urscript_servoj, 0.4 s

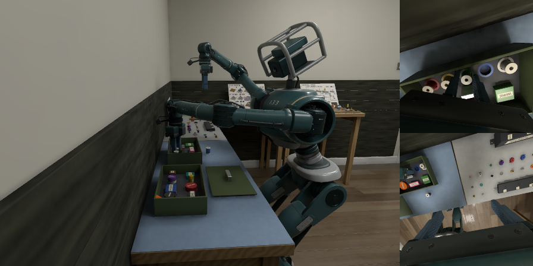R joints 151 55 -117 90 -56 115 -146, 382 -335 319, 0 0 -100, 0 -100 0, 110. L joints 94 -3 -93 53 95 -90 27, 544 -42 41, 0 0 -100, -48 -88 0, 29. Torso joints 251. Base. Camera 506 1009 400, -7 -96 -26, -100 7 0
servoj([2.6359, 0.9582, -2.0386, 1.5682, -0.9839, 2.0061, -2.5427]) # right
rq_move(0) # right
servoj([1.6458, -0.0477, -1.6275, 0.9247, 1.6663, -1.5700, 0.4729]) # left
rq_move(188) # left
set_torso([0.251])
set_base([0.000, 0.000, 0.0000])

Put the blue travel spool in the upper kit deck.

servoj([2.6355, 0.9589, -2.0389, 1.5697, -0.9843, 2.0052, -2.5421]) # right
servoj([1.7588, -0.0195, -1.5944, 1.0338, 1.7468, -1.6438, 0.4594]) # left
rq_move(172) # left
set_base([0.000, 0.000, -0.0001])
